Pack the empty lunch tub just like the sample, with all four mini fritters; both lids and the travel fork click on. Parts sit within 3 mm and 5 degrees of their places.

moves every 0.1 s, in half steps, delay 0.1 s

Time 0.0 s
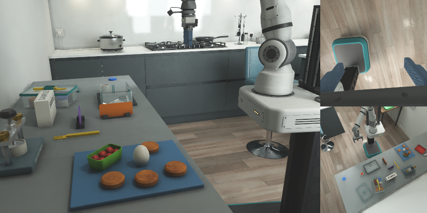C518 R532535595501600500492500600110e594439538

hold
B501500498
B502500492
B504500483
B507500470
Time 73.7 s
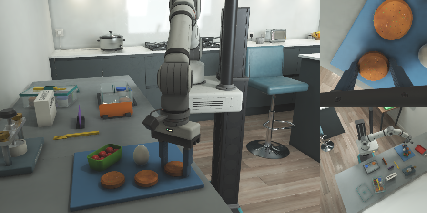C518 R507593401501600500418501557055e519493483

hold
hold
R500486500
R500470500
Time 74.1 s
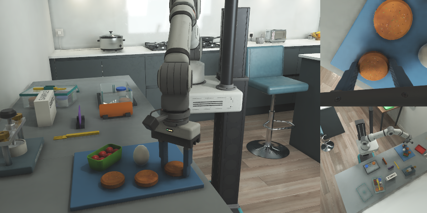C518 R507593401501600500418501557055e519493483

R500450500
R500436500
R499420502
R496416509
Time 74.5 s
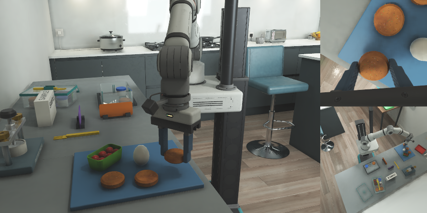C518 R507582401501600500418501557055e519489486

R489430531
R481454558500500498500
R471478581
R468492592500500498500
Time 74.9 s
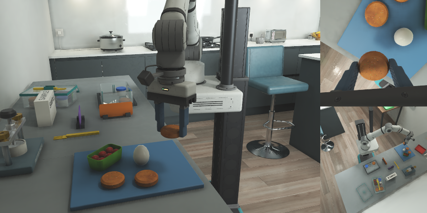C518 R504570409501600499418502557055e518477493

R467500596500500498500
R467500596499500496500
R467498596499500496500
R467498596
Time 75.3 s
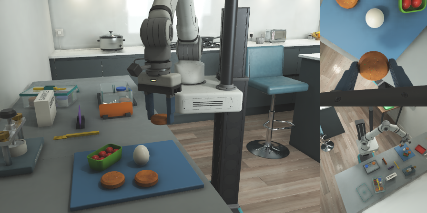C518 R497569429504600498418504557055e515464505

R465498598500500498500
R465498598
R465498598500502498500
R467498598500502498500
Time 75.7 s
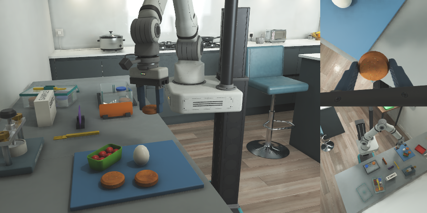C518 R490569449505600497418506557055e513454518

R467498598500500498500
R467498596500500498500
R467500596499500496500
R467498596
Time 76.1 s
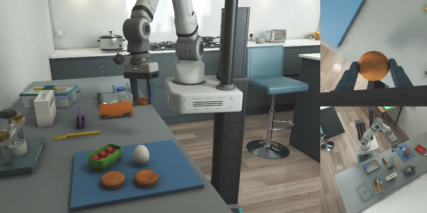C518 R483569469507600495419508558055e511448531

R467498596498500499500
R467498596498500499500
R467498596
R467498596501502498500
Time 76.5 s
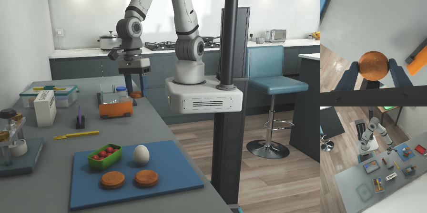C518 R476569489509599493419511558055e510443542

R467498596500502498500
R467500596500500498500
R467498596500500498500
R465498596500500498500
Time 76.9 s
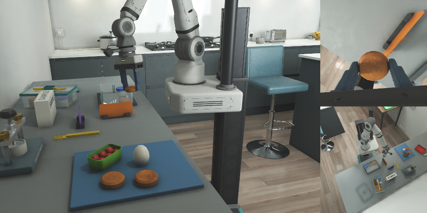C518 R469569509510599492420513558055e510441553

R465500598500500498500
R465500598500500498500
R465500596501500498500
R463500597501500498500
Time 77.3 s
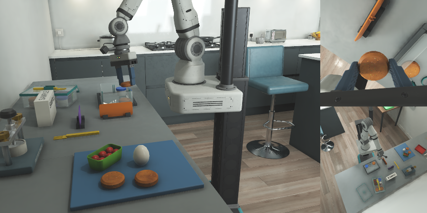C518 R462569529512599491420515558055e509439561

R463500597500500498500
R466502594500500498500
R471516579
R479534560501500498500
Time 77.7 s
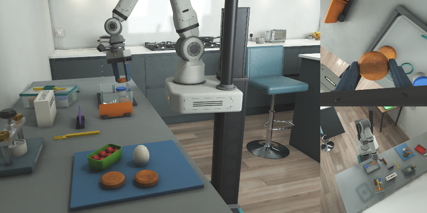C518 R455569549514599490420517558055e506440567

R489550533
R497558513
R502552500
R501538498
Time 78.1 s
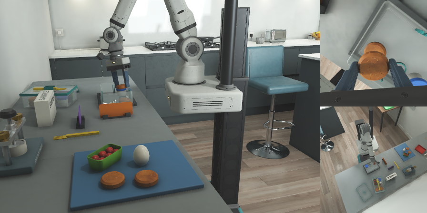C518 R453580555515598490420518558055e496443568

R502520500
hold
hold
hold
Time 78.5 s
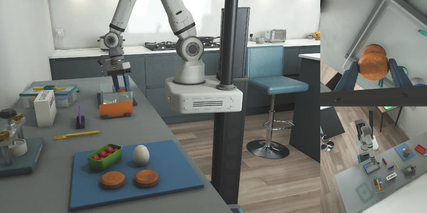C518 R454583555515598490420518558055e491445567

hold
R500502498
R501504498
R501506498
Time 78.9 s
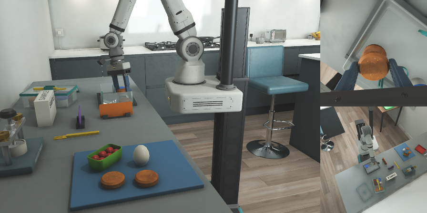C518 R454584554515598490420518558055e491445567

R502508500
R501510498
R501510498
R501508498
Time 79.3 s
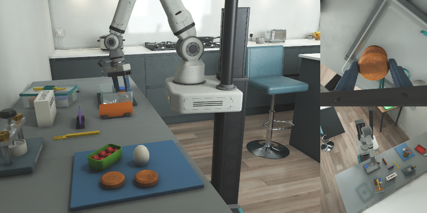C518 R454586554515598490420518558055e489446566

R502508500498502500500
R502510500
R501510498
R501510498
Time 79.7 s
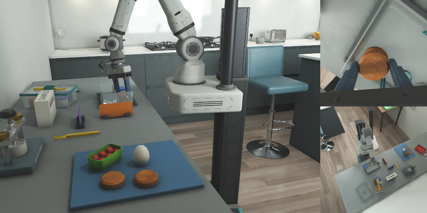C518 R454588554514598489421518558055e488446566

R501510498
R502510500
R500508500
R500504500
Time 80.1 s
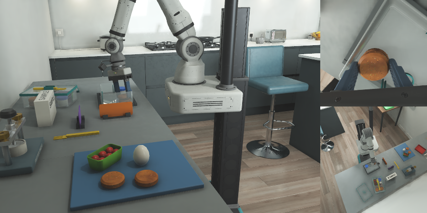C518 R455590553514598489421518558055e486448566

R500500500
hold
hold
hold
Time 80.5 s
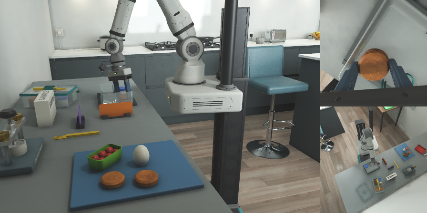C518 R455590553514598489421518558055e485448566

hold
hold
R500500500500500500504
hold
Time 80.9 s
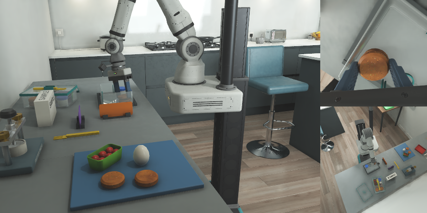C518 R455590553514598489421518558055e485448566

hold
hold
hold
hold
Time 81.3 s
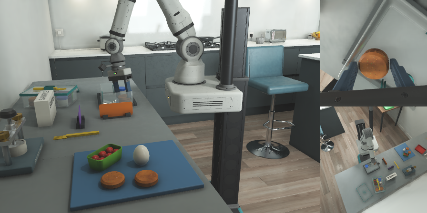C518 R455590553514598489421518558059e485448566

R500492500
R498482500
R499468502
R499454502
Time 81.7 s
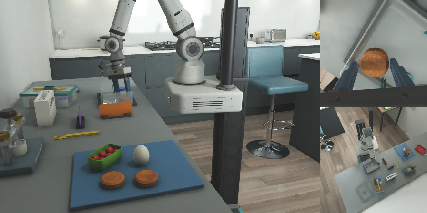C518 R454588553514598489421518558059e487447566

R497436503
R498422499
R502424481
R509440459502500501500
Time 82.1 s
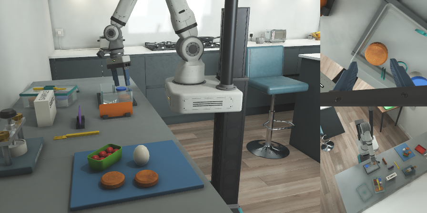C518 R454574553514598489421518558059e499442568

R514466429
R520488409502500501503
R522502398500500502500
R523504396500498502500
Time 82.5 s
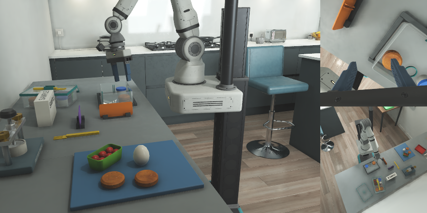C518 R457568538513599492421515559062e507439565

R523504396500498502500
R523502396500500502500
R523502396500500502500
R523502396500500502500
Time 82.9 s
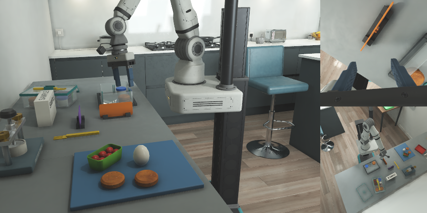C518 R462568517511599493420513558062e507440557

R523504394500500502500
R525502394500500502503
R525502394500500502500
R523502394500500502500
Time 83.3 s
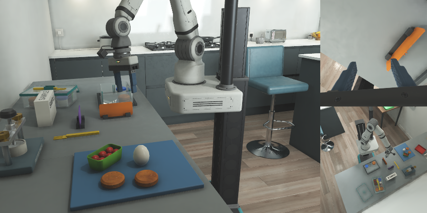C518 R467568495509599495420510558062e506443547

R523502394500500502500
R523504394501500504500
R525504396
R525504396500498502500
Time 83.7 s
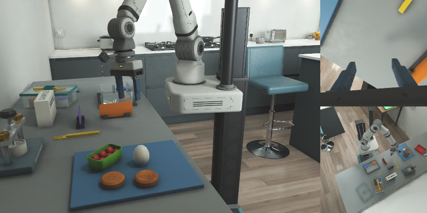C518 R472569473507600496419508559065e506447535

R523502396500498502500
R521502397500500502503
R521502397500500502500
R521502397501500504500
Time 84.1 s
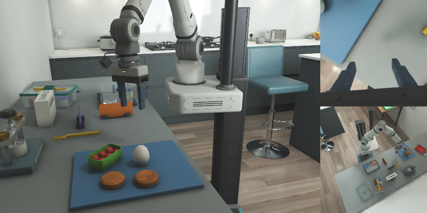C518 R476569452505600497419506558067e506454522

R523502396
R523500396500500502500
R521500397500500502500
R521502395501498504500
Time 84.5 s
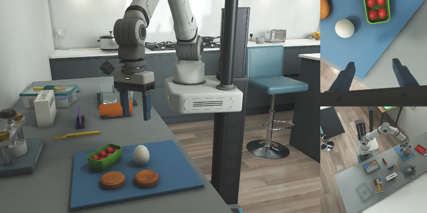C518 R481569430503600499419503558068e507463509

R523502396
R523502396500500502503
R522506398500500502500
R519514405501500504500
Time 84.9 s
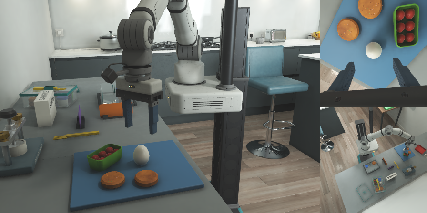C518 R486570409501600500418501558071e509478495

R517528422
R512542444
R506548462
R502548473
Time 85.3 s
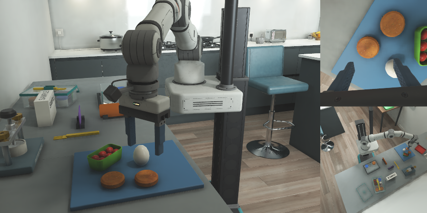C518 R489576394500600501419499558071e510497483

R500538482
R499528488
R501514494
hold
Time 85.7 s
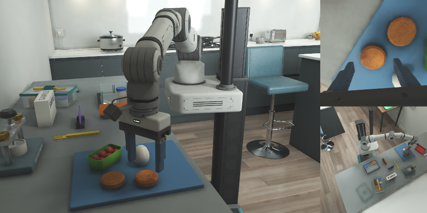C518 R489584390500600501418499558071e510507479

hold
hold
hold
R498506500
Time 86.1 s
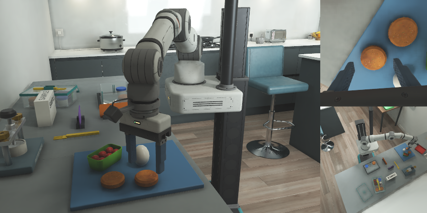C518 R489584390500600500418500558071e510508479

R498512500
R498520500
R500526500
R500528500
